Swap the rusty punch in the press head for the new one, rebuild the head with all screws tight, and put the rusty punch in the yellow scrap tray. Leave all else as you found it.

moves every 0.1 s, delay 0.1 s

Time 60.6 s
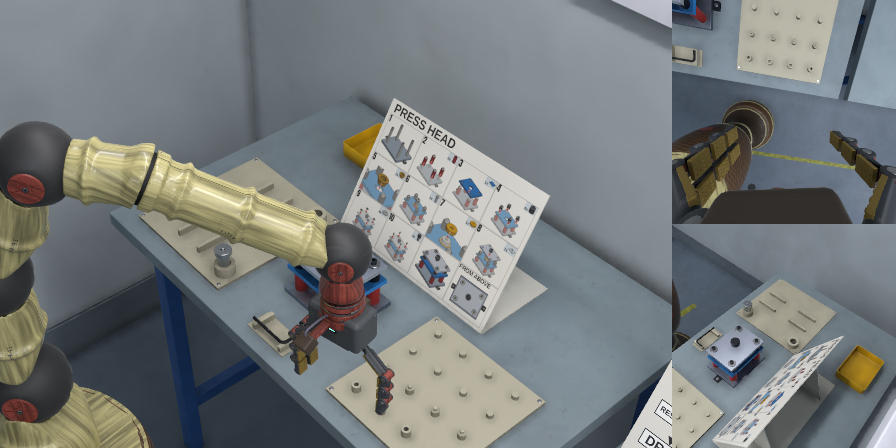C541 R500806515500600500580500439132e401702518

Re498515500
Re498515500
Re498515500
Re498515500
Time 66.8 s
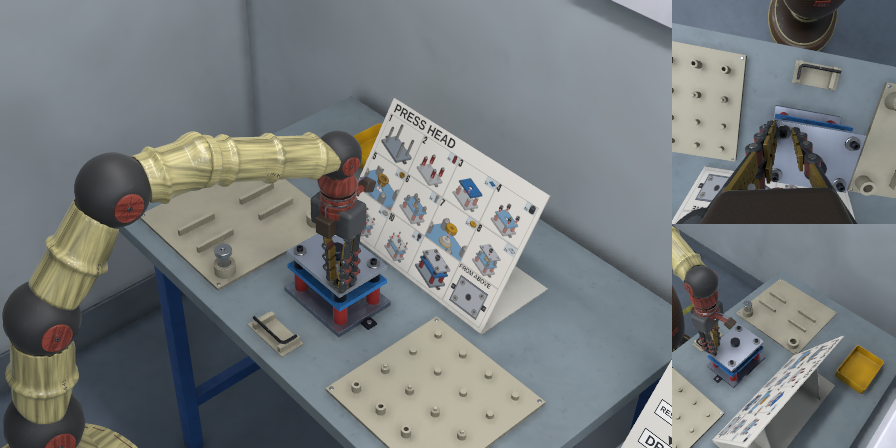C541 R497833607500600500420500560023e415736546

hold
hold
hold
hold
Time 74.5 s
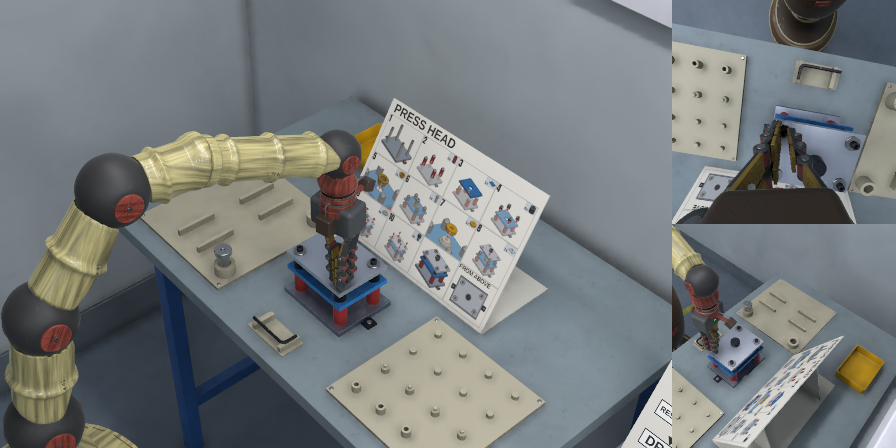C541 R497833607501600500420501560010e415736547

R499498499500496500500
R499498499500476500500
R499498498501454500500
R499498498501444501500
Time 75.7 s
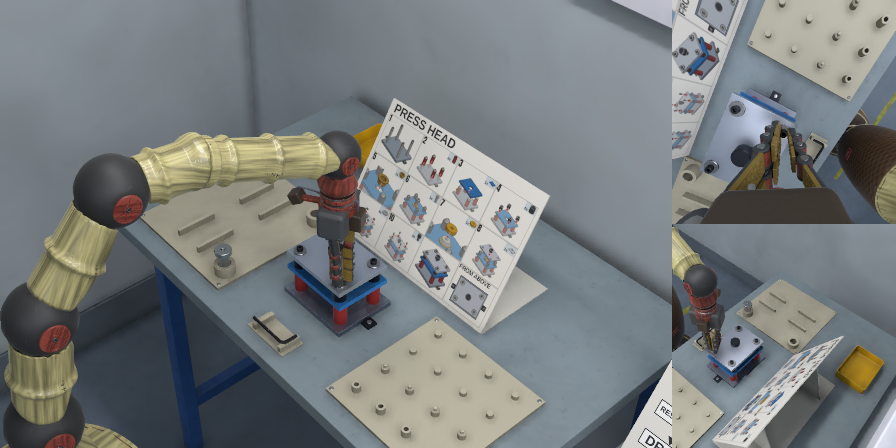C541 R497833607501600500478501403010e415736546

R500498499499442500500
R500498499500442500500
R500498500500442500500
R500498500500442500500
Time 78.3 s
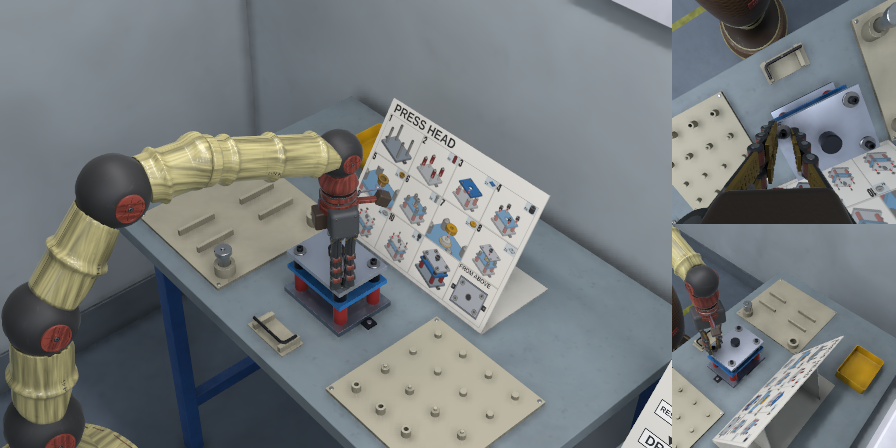C541 R497833607500600500481500598021e415736547

R500499499500558499500
R499498499500558500500
R499498499500558500500
R499499499500558500500
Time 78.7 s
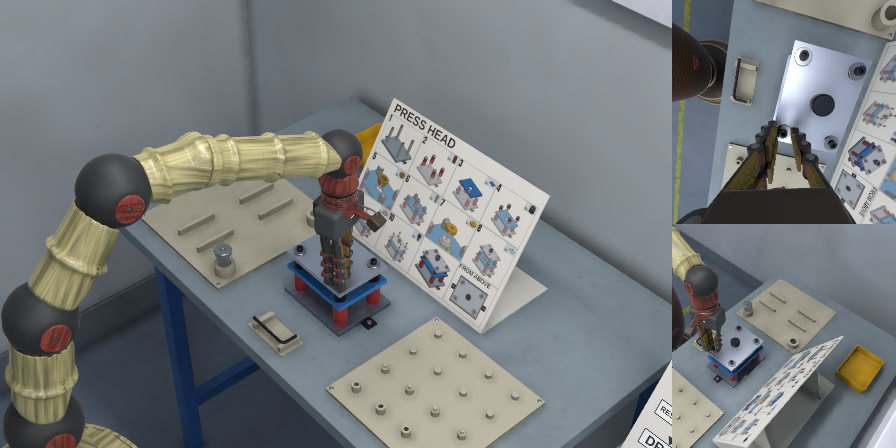C541 R497833607500600500563500578021e415736547

R499499499500558500500
R499498499500558500500
R500498499500558500500
R499498499500558500500
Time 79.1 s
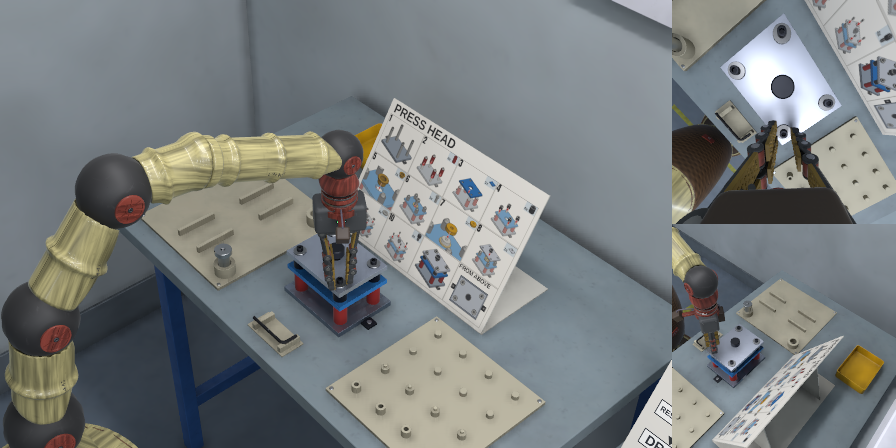C541 R497833607500600500600500502021e415736546

R499499499500558500500
R499499499499558500500
R499498499499558500500
R499498499500558499500
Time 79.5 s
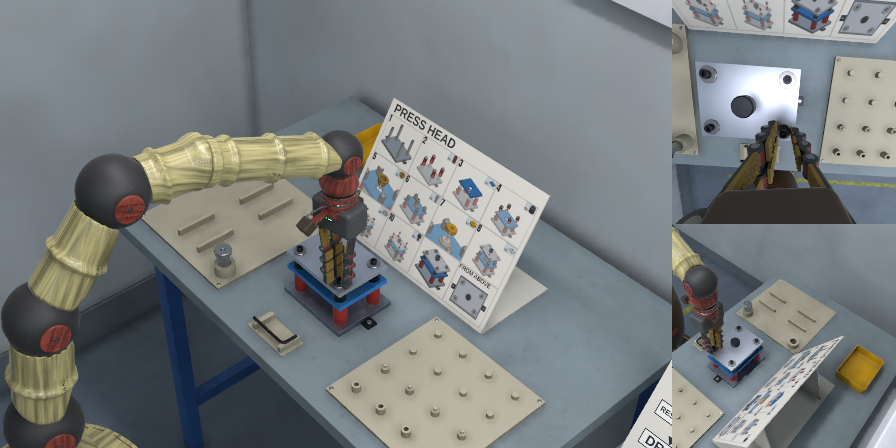C541 R497833607500600500565500424021e415736547

R498498499500558499500
R498498499500558500500
R499499500500558500500
R499499500500558500500
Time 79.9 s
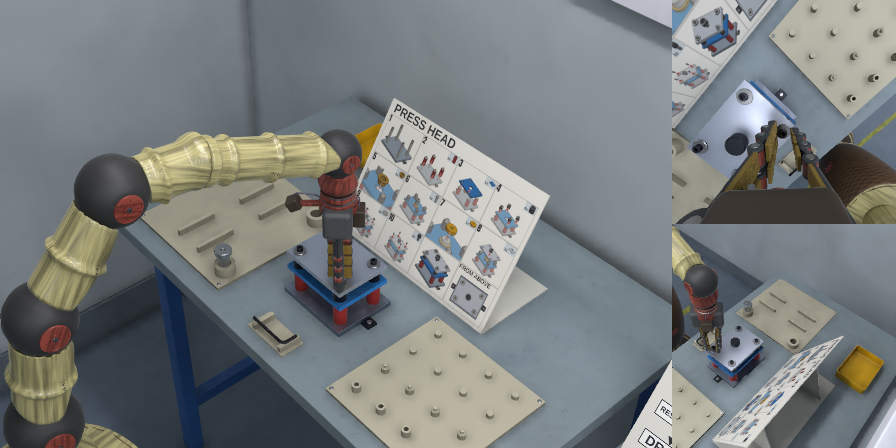C541 R497833606500600500484500401021e415736546

R499499499500558499500
R499498499500558499500
R498498500500558500500
R499498500500558500500
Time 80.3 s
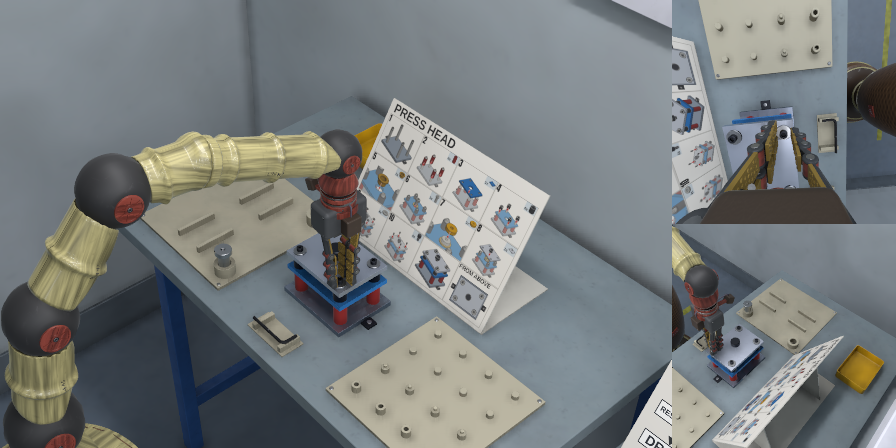C541 R497833607500600500414500449021e415736546

R500499500500558499486
R499498500500558499500
R499498499500554500500
R499498499500534500500
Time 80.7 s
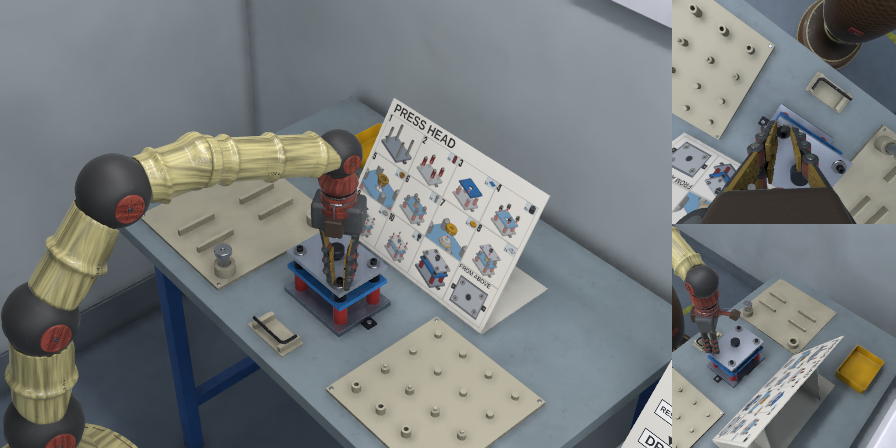C541 R497833607500600500406500533021e415736547

hold
hold
hold
hold
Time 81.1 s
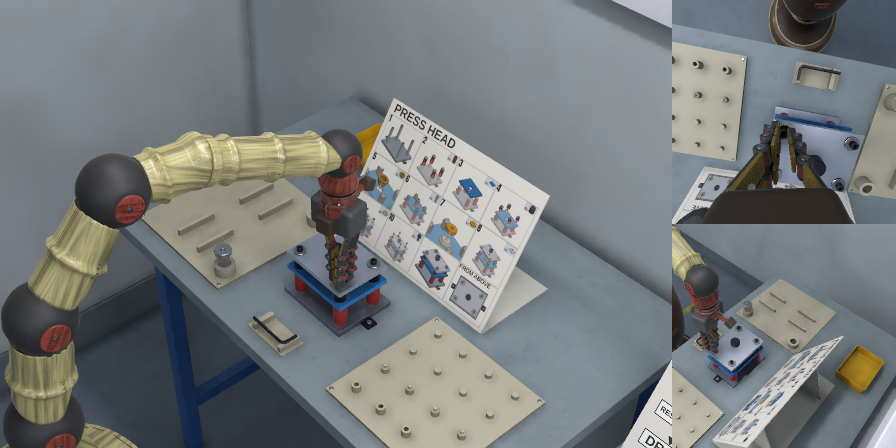C541 R497833607500600500420500559010e415736547

R499499499500500500497
R499499499500500500497
R499499499500500500497
R500499499500500500497
R500499499500500500497
R500499499500496500497
R499499499500476500497
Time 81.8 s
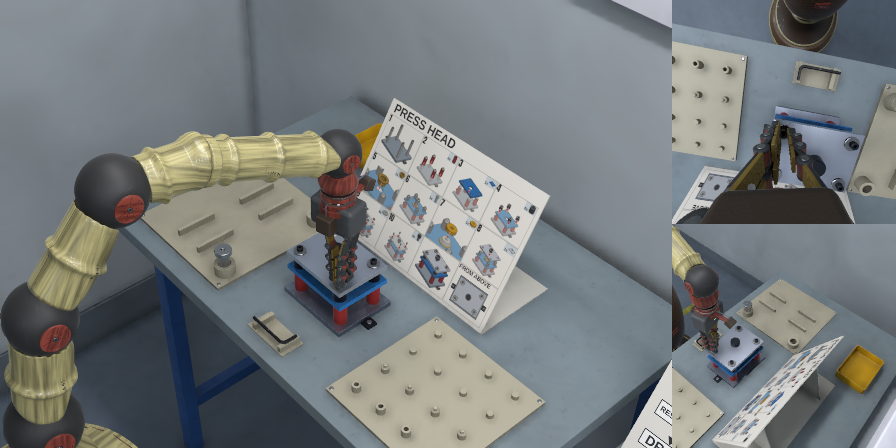C541 R497833607500600500419500559010e415736547

R499499499500454500497
R499499499500444500497
R499499499500442500497
R500499499500442501497
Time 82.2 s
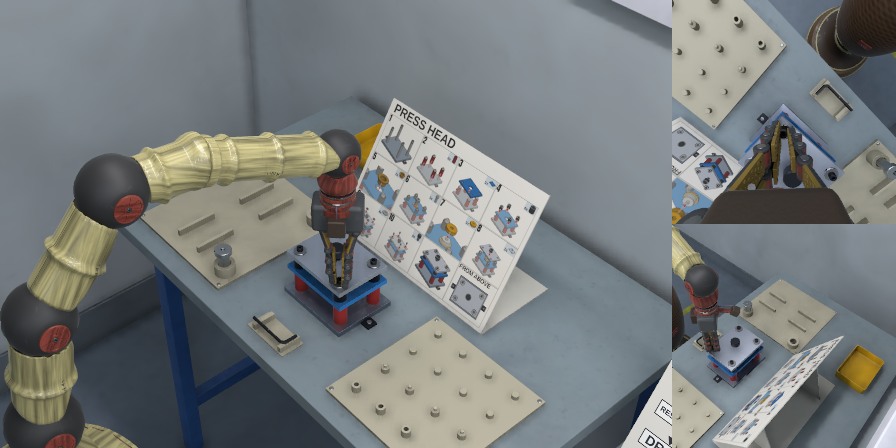C541 R497833607501600500400501496010e415736546

R500499499500442501497
R500499499500442500500
R499499499500442500497
R499499499500442500497
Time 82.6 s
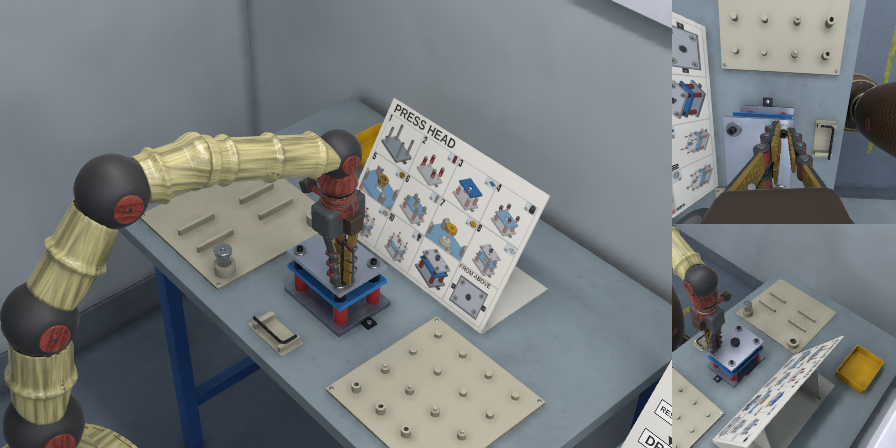C541 R497833607501600500439500421010e415736546

R499499499500442501500
R499499499500443501497
R499499499500443500497
R499499499500442500497
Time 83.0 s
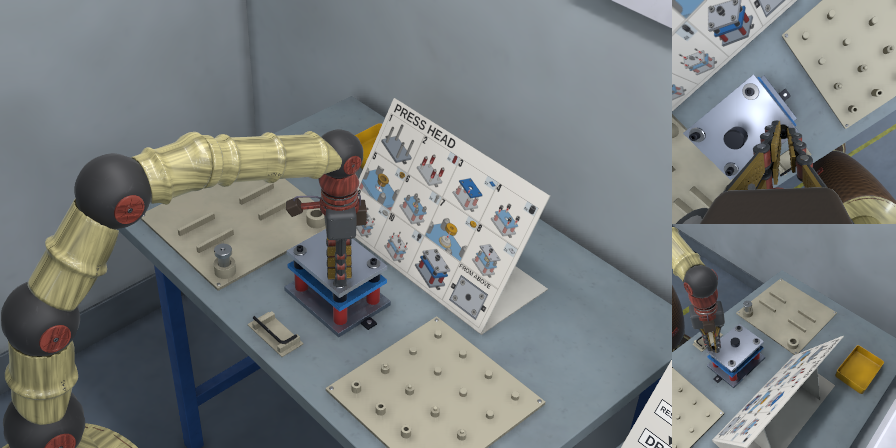C541 R497833607500600500521500402010e415736546

R499499499500442500500
R499499499500442500497
R499499499500442500497
R499499499499442500497
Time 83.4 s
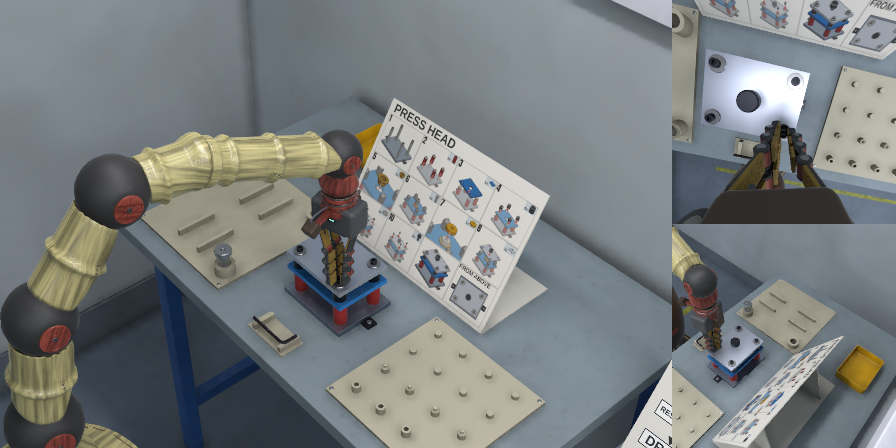C541 R497833607500600501588500453010e415736546

R499499499499442500497
R499499499500442500497
R499499499500442500497
R499499499500442500500
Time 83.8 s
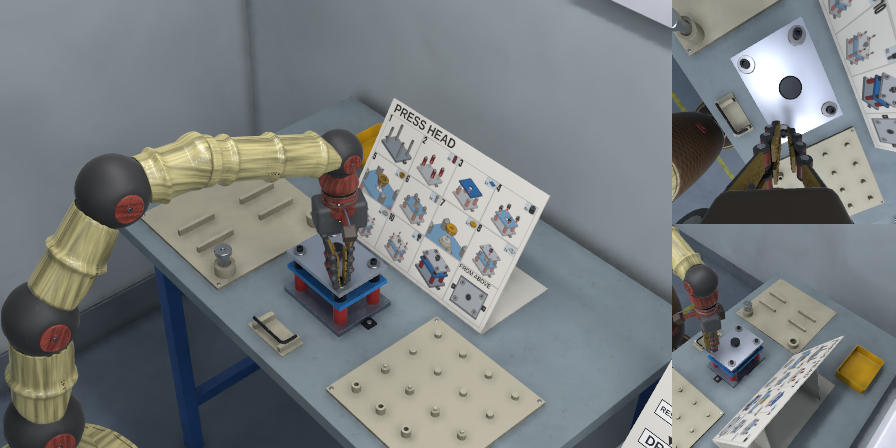C541 R497833607500600500593500537010e415736546

R499499499500442500497
R499499499500442500497
R499499499500442500500
R499499499500442500497
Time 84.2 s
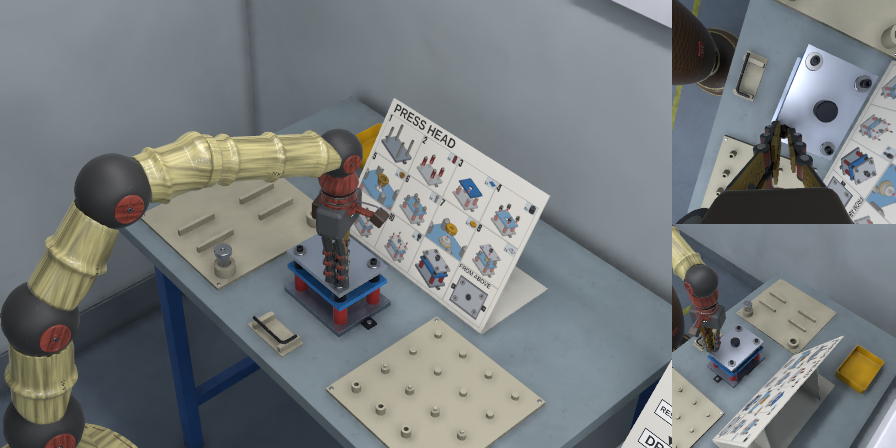C541 R497832607500600500531500595010e415736546

R499499499500446500511
R499499499500465500500
R499499499500486500500
hold
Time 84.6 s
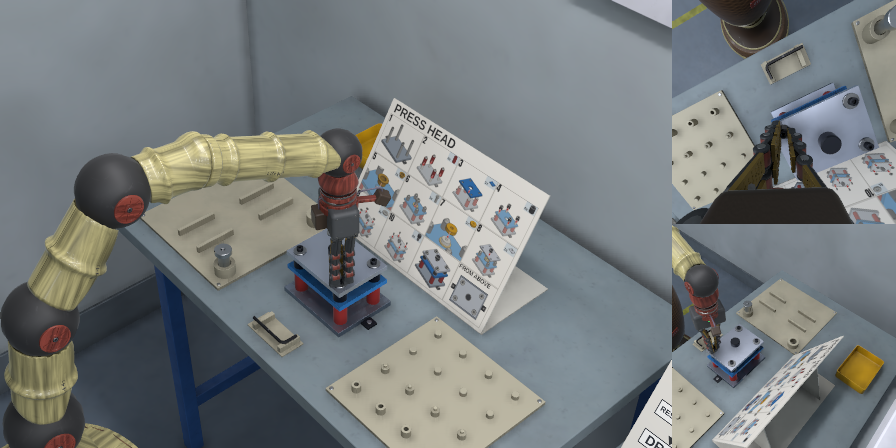C541 R497832607500600500468500595010e415736547

hold
R499499499500500500500
hold
hold
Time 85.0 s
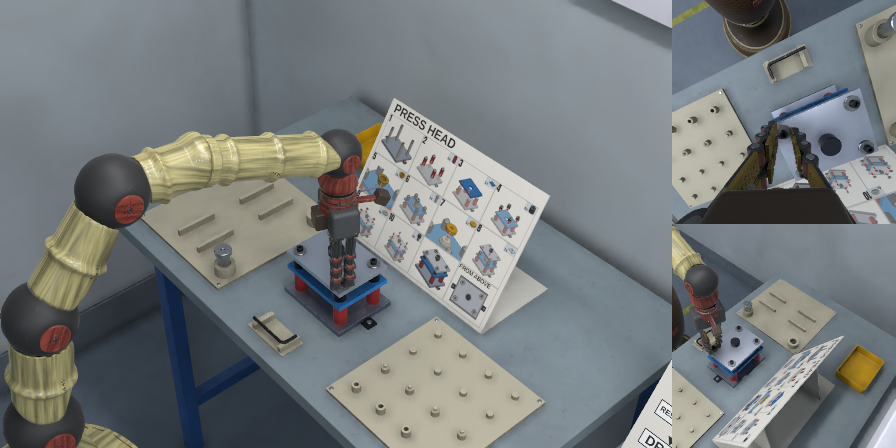C541 R497833607500600500467500594021e415736546

hold
R500498499500525500500
R500498499500549500500
R500498500500557500500
R500498500500558499500
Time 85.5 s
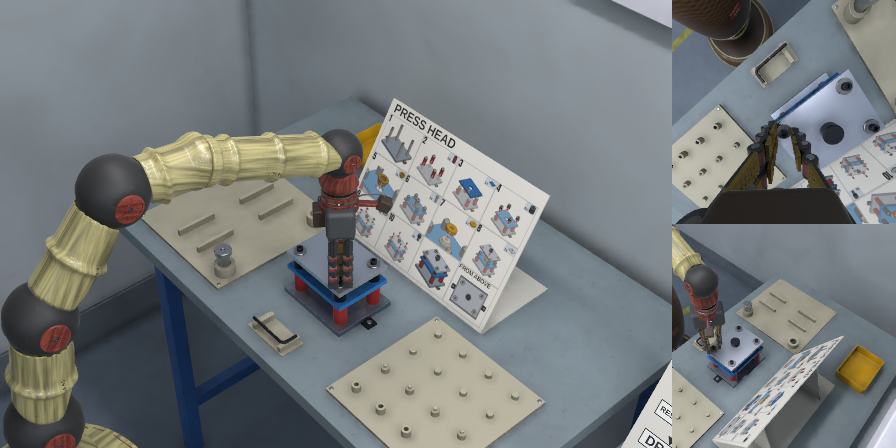C541 R497833607500600500502500600021e415736547

R499498499500558499500
R499498499500558500500
R499499499500558500500
R500499499500558500500
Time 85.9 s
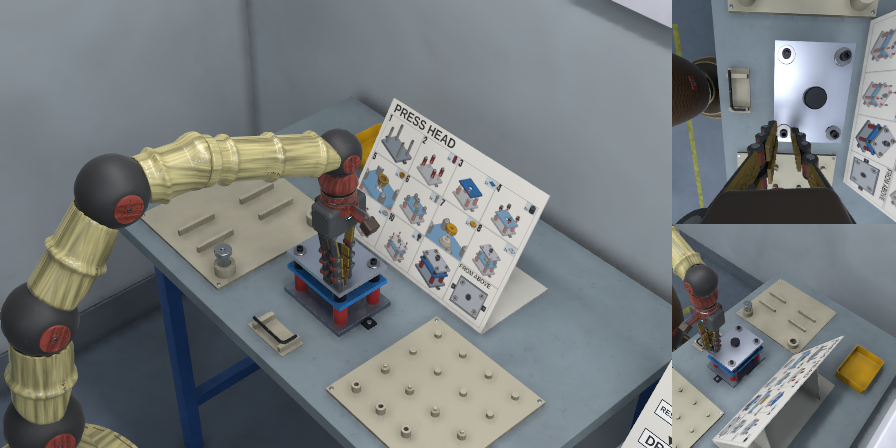C541 R497832607500600500578500563021e415736546

R499498499500558500500
R499498499500558500500
R499499499500558500500
R499499499500558500500
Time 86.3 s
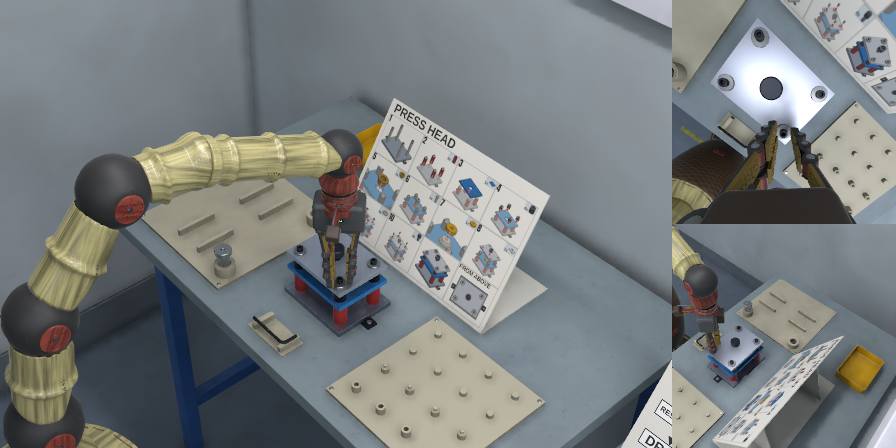C541 R497832607500600500598500481021e415736546

R499498499500558500500
R499498499500558500500
R499498499500558500500
R499499499500558500500
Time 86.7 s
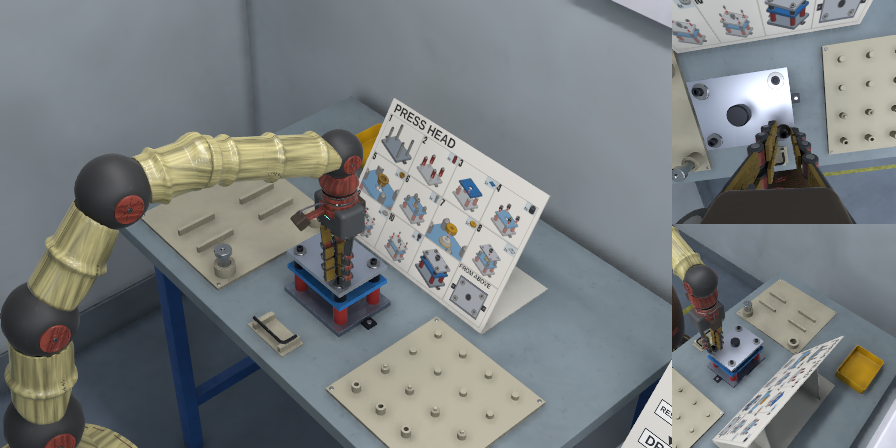C541 R497832607500600500548500412021e415736546

R499499499500558500500
R498498499500558500500
R498498499500559500500
R499498500500559500500
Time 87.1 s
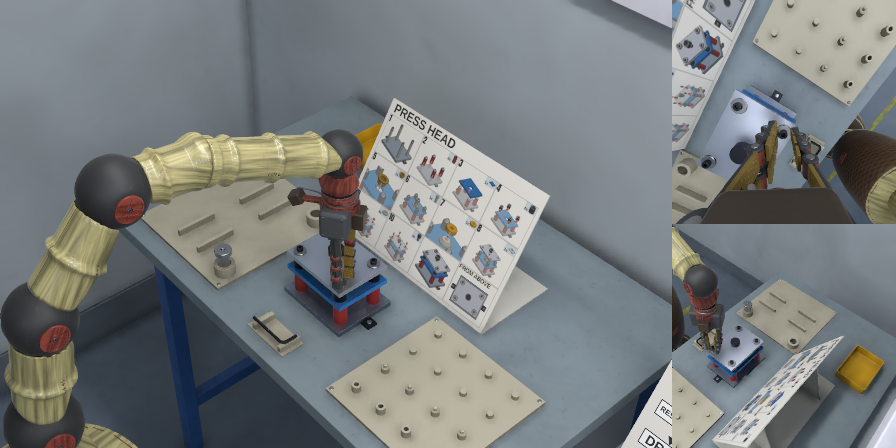C541 R497833607500600500464500407021e415736546

R499499500500558500500
R499499500500558499500
R499498500500558499500
R499498500500558500487
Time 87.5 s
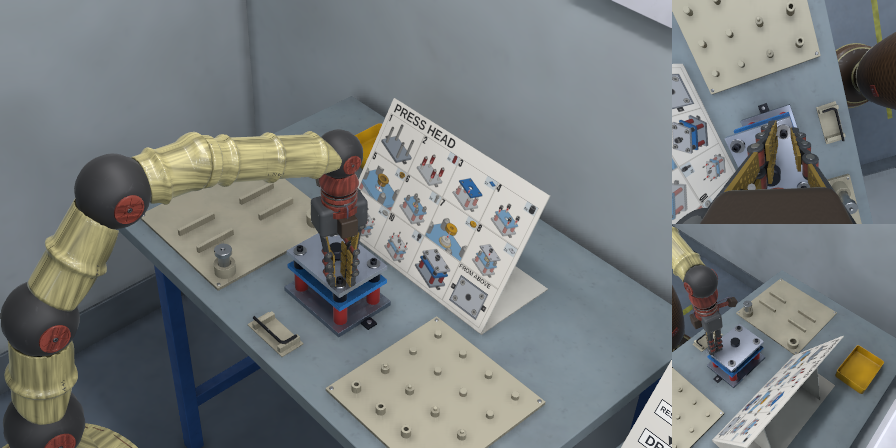C541 R497833607500600500405500469021e415736546

R499498500500558500500
R499499499500554500500
R499498499500534500500
hold
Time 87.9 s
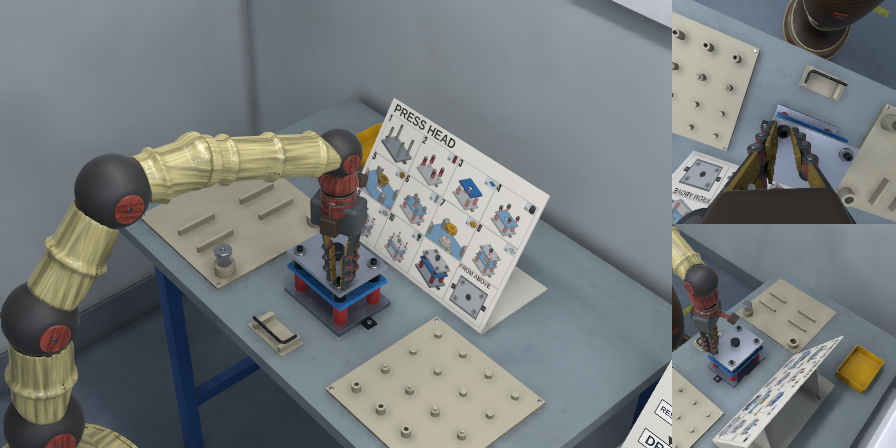C541 R497833607500600500414500551021e415736546

hold
hold
R499499500500500500495
hold
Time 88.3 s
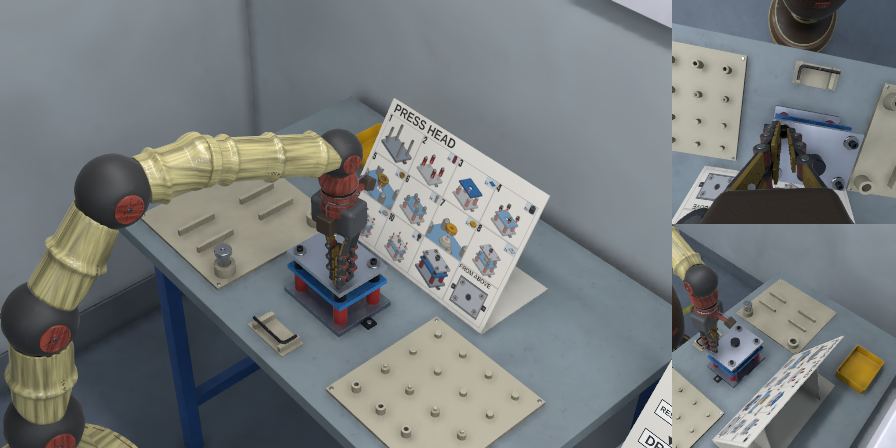C541 R497832607500600500420500559010e415736546

hold
R499499499500476500500
R499499499500451500500
R499499499500442500500
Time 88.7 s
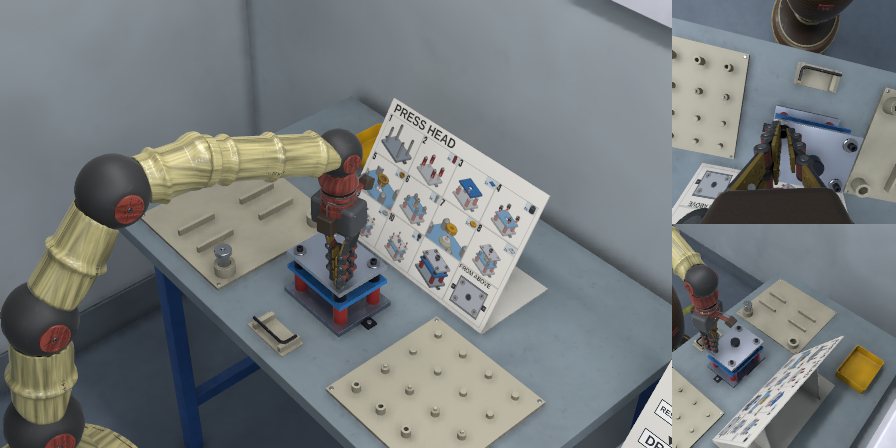C541 R497832607500600500412500548009e415736546

R499499499500442500500
R499499499500442500500
R500499499500442500500
R500499499500442501500
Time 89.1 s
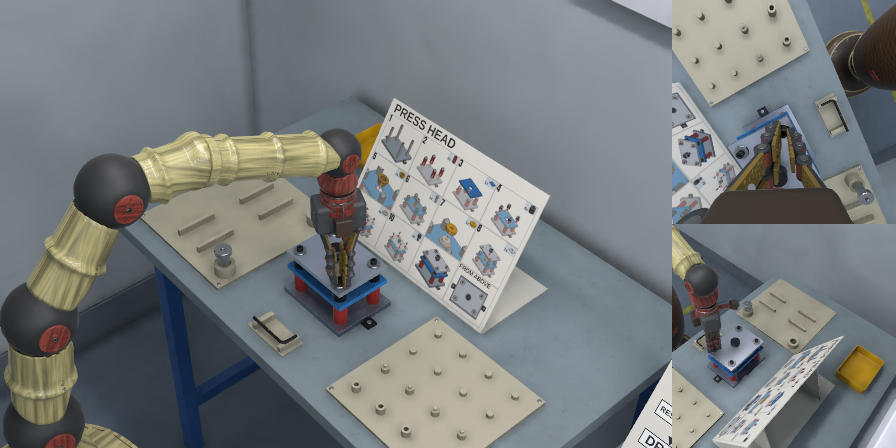C541 R497832607500600500407500464009e415736546

R500499499500442501500
R500499499500442500500
R500499499501442500500
R500499499500442500500
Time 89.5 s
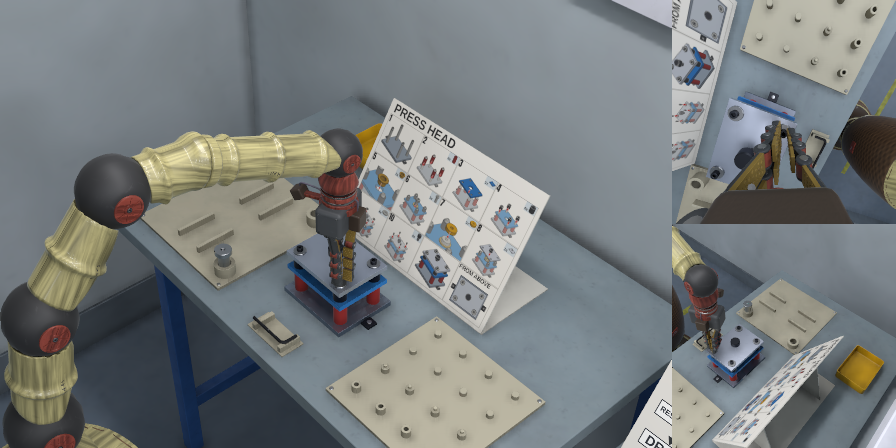C541 R497832607500600500468500405009e415736546

R500499499500443500500
R500499499500443500500
R499499500500442500500
R499499500500442500500
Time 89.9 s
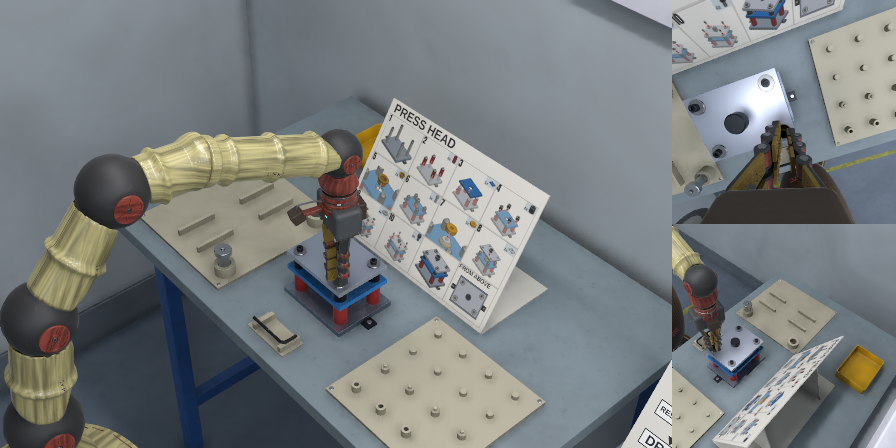C541 R497832607500600500551500414009e415736546

R499499500500442500500
R499499500500442500500
R499499499500442500500
R499499499500442500500
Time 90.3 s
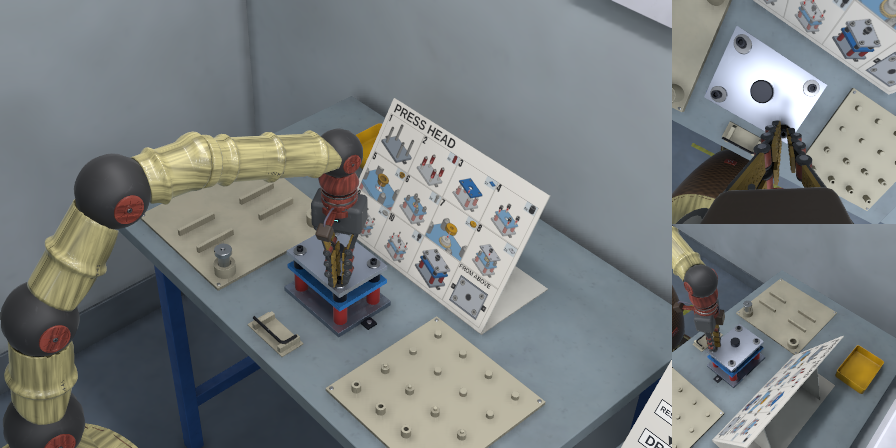C541 R497832607500600500599500484009e415736546

R499499499500442500500
R499499499500442500500
R499499499500442500500
R499499499500442500500
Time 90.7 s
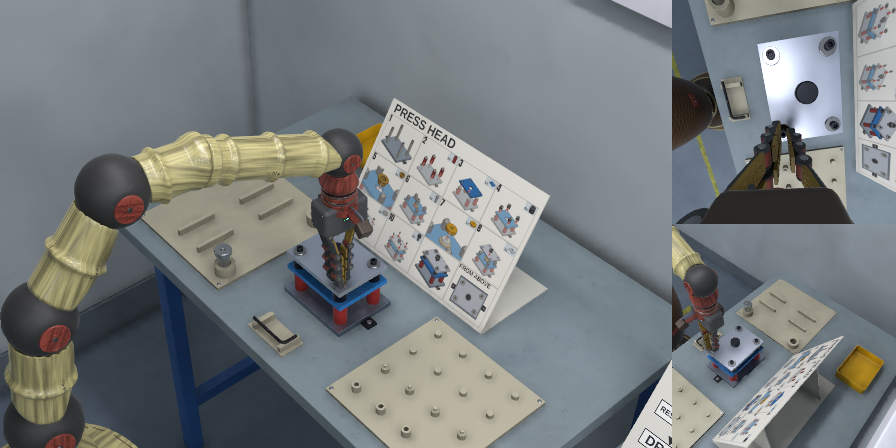C541 R497832607500600500576500565009e415736546

R499499499500442500500
R499499499500442500500
R499499499500446500512
R499499499500465500500
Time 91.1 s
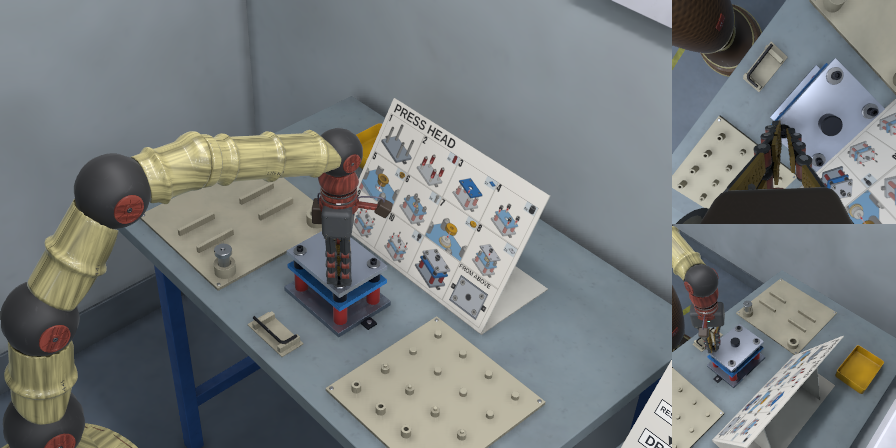C541 R497832607500600500499500600009e415736546

R499499499500486500500
hold
hold
R499498499500500500500
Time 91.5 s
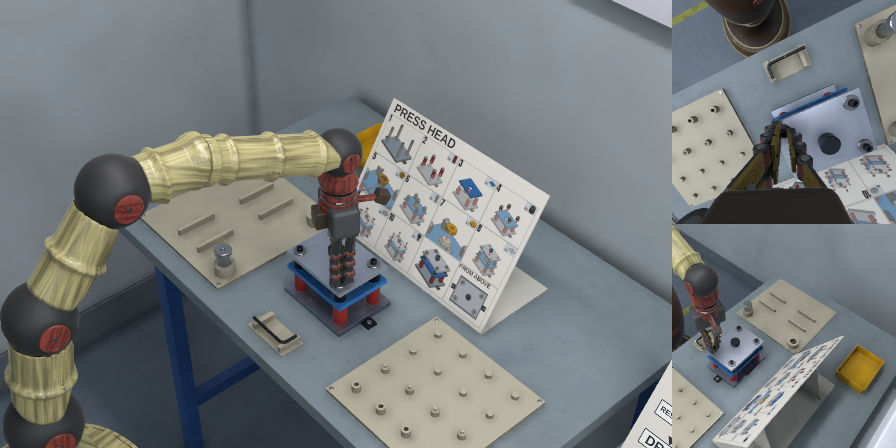C541 R497832607500600500467500595013e415736546

hold
hold
hold
R500499500500524500500
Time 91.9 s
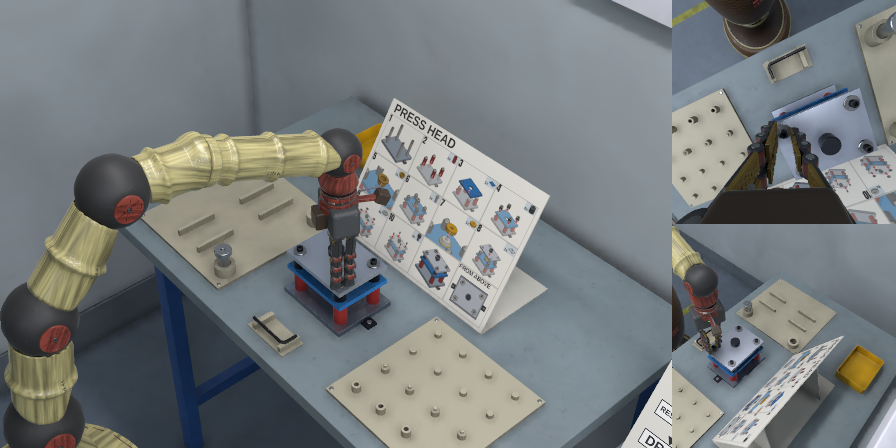C541 R497832607500600500467500594021e415736546

R500499500500549500500
R500499500500558500500
R499498499500558499500
R499498499500558499500
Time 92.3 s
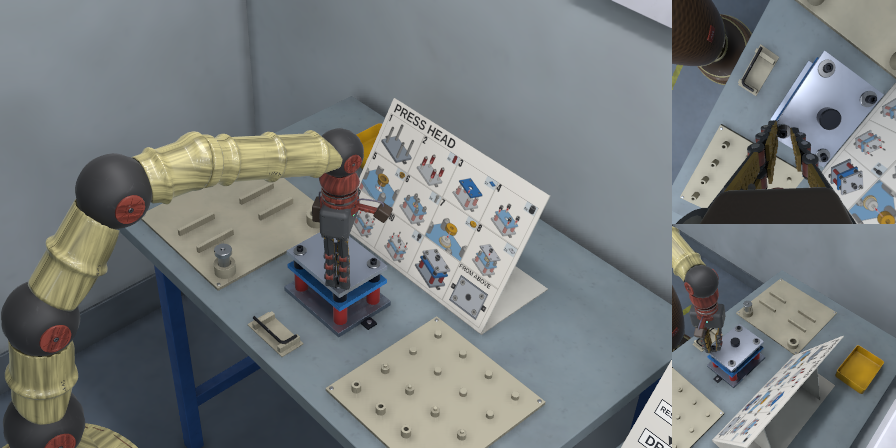C541 R497832607500600500534500594021e415736547

R499498499500558500500
R500499499500558500500
R500499499500558500500
R499498499500558500500
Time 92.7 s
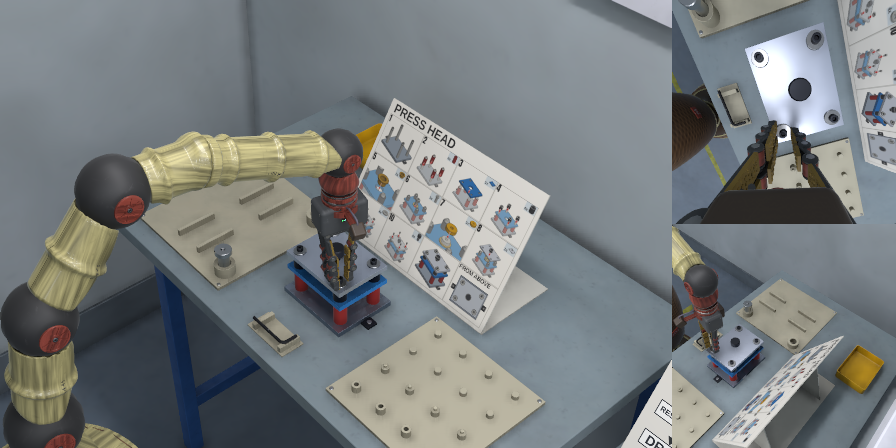C541 R497832607500600500594500534021e415736546

R499498499500558500500
R499498499500558500500
R499499499500558500500
R499499499500558500500
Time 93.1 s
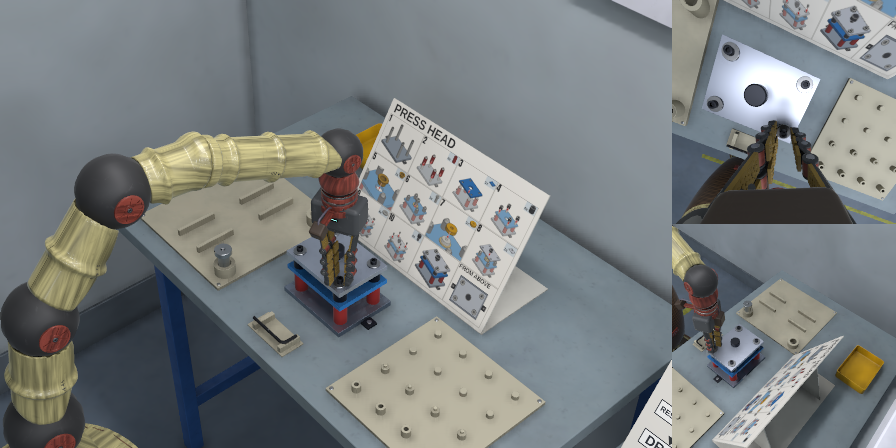C541 R497832607500600500587500450021e415736546

R499498499500558500500
R499498499500558500500
R498498499500558500500
R498499499500558500500
